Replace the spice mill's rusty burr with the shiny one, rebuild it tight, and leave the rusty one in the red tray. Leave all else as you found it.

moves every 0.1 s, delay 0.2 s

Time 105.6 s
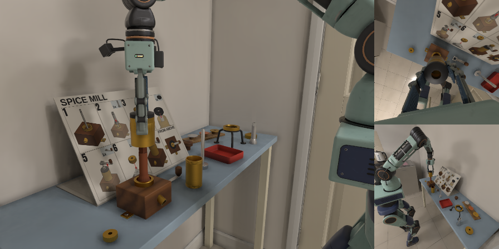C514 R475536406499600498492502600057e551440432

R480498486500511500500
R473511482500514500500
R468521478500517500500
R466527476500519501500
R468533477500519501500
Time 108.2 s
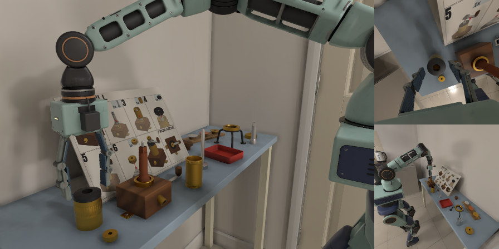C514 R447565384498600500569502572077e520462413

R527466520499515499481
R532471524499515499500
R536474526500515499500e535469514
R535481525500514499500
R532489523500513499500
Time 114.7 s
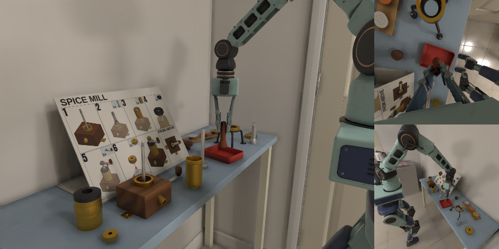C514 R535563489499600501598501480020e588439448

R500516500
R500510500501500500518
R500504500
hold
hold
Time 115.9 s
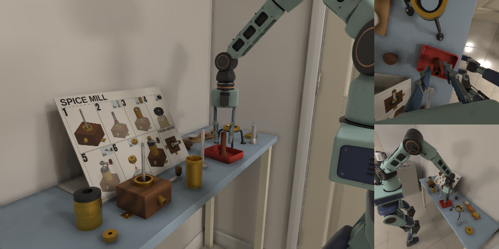C514 R536572490499600502598502480038e587445453

R501471500
R506474506499502500500
R513479514499503500500
R522485524500504500500
R528489531500505500500
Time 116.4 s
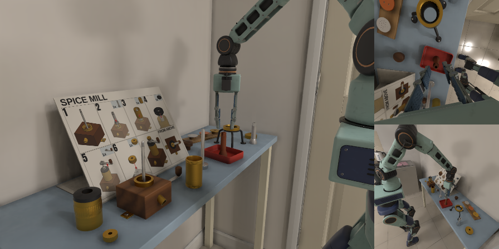C514 R538557491499600502598502478038e590438448

R532494535500505500500
R533498537500505500500
R534499539500505500500
R534499539500506500500
R532501538500506500500
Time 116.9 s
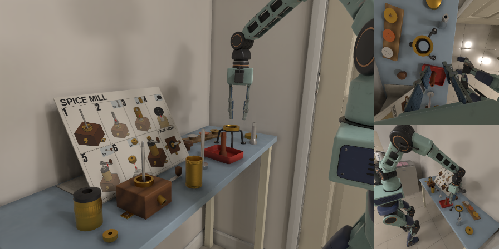C514 R554553510499600502595502469038e598441450

R531502536501505499500
R530504533501505499500
R527505529501505500500
R519508521
R510508513501502500500
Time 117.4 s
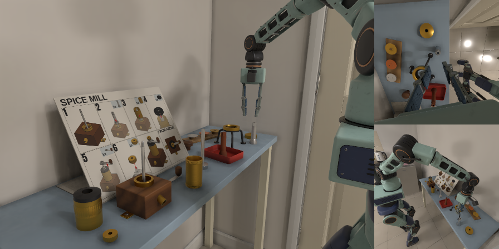C514 R571554529499600501591502459038e603451457

R504505506
hold
hold
hold
R501513500e503508504
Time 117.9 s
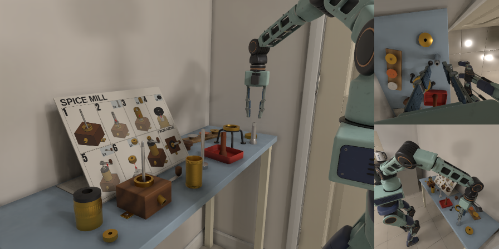C514 R575556534499600502590502457038e605457460

R502525500
R502532501
R501530501
R501523500
R500515500
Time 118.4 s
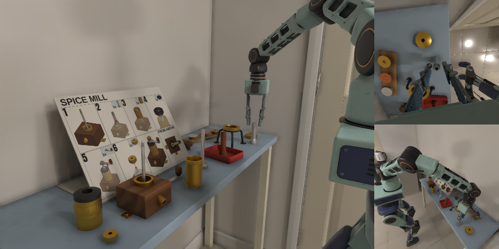C514 R576567534499600502590502457038e605462462

R500507499
R500502500
hold
R500500500500500500473
hold
hold
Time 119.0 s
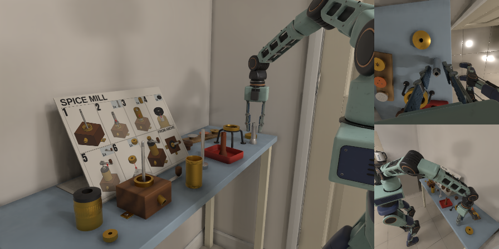C514 R576573534499600502590502457038e605465464

hold
hold
hold
hold
hold
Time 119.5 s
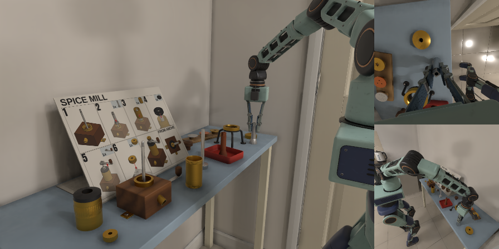C514 R576573534499600502590502457019e605465464

R500491500
R500481500
R498469498500502500500
R496461494500504500500
R489456488500504500500
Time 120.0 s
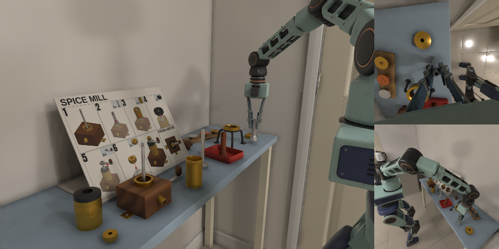C514 R576568534499600502590502457019e605463463

R483456482499504500500
R479459476499504499500
R476463470499504500500
R474470466499504500500
R472474464499505500500e494473478
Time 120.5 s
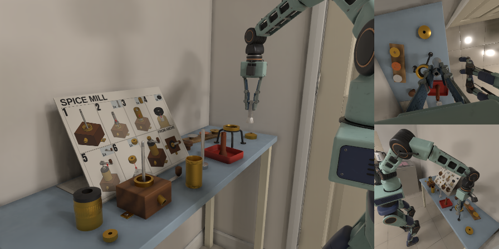C514 R567545525499600503586502450019e603447454

R470478462499505500500
R470482461499505500500
R469486460499504500500
R469488459500504500500
R468491459500505500500
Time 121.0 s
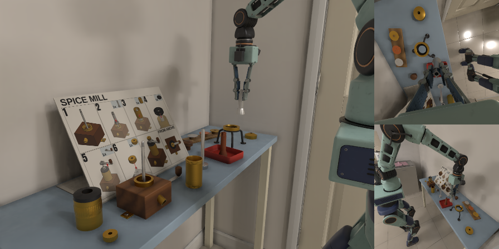C514 R551533504500600502582502442019e598431441

R469493459499504500500
R469494459499504500500
R469494458499504500500
R468495458499505500500
R468496458500505500500
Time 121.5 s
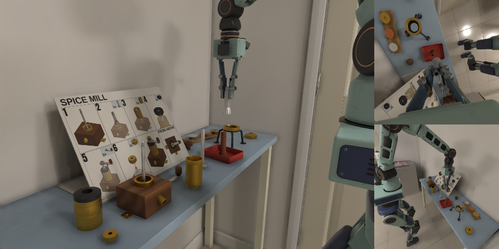C514 R534529481500600503576502436019e591422429

R467496459500504501500
R467497460499504501500
R466497460499504500500e487499494
R466497460500504500500
R468498460500504500500
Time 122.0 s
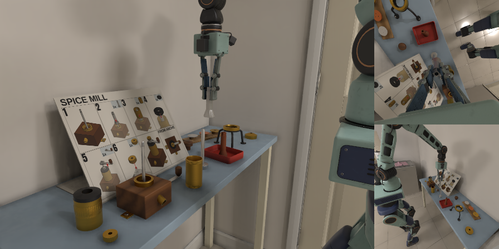C514 R515527458500600502570502429019e583418421

R469499460499505501500
R470500460499505501500
R469501459500504500500
R469501459500504500500
R468500458499504501500
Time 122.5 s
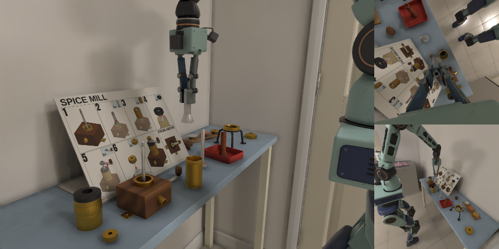C514 R497526436500600502564502423019e574418417

R469499458499504501500
R468499457500504501500
R470501460500504500500
R474502465500504500500
R481503475499503501500
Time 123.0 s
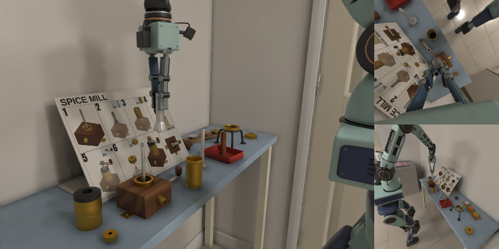C514 R479527412500600503558502418019e561421413

R488504484499502501500
R494502493
hold
hold
hold
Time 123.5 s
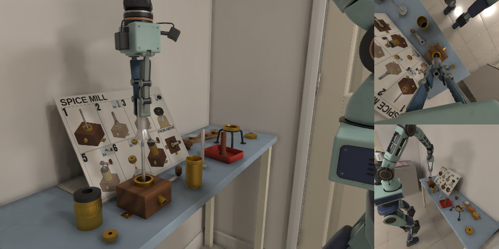C514 R472529402500600502554501416019e553424410

hold
R499500501
R498501501
R499503501
R499504500
R500504500
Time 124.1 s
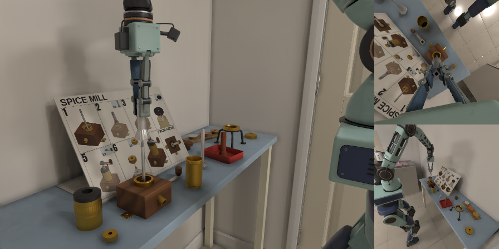C514 R471529403500600502554501416019e552425410

R500505500
R500505500e498503504
R499505500e498503504
hold
hold
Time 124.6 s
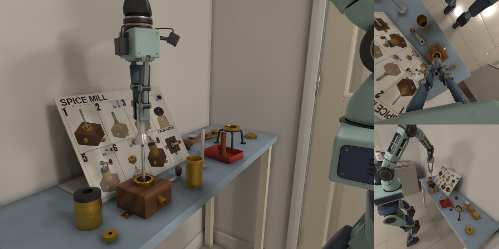C514 R471532403500600502554501416019e551426411

R500499500
hold
R500501500
R499511500
R499522500
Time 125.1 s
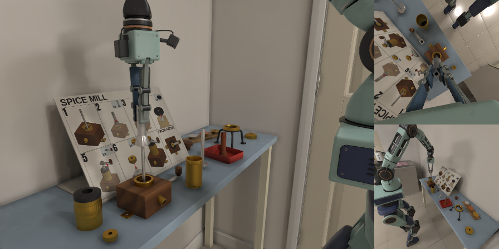C514 R471532403500600502554501416019e551426412

R498527501
R497528501501500501500
R497528500
R497528501
R498525501
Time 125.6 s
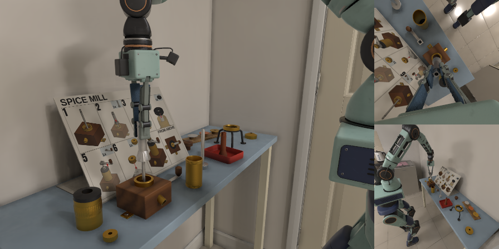C514 R471544403501600502554501416019e546430413

R498520501
R499516501
R499512501500500500519
R499505501
R499501501
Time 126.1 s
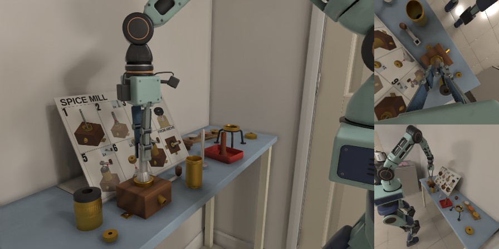C514 R471557403500600502554502416019e541435415

hold
hold
hold
R500489500
R500477501
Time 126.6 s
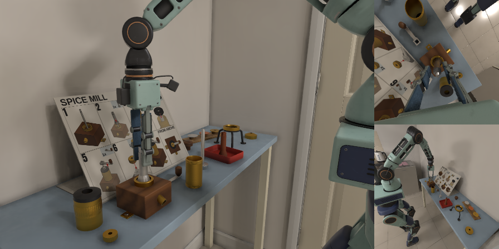C514 R471558403501600502554501416038e540436415

R499469501
R498467500500499500504
R496471498500491500500
R493479495500480500511
R487493490500470500500e493509508
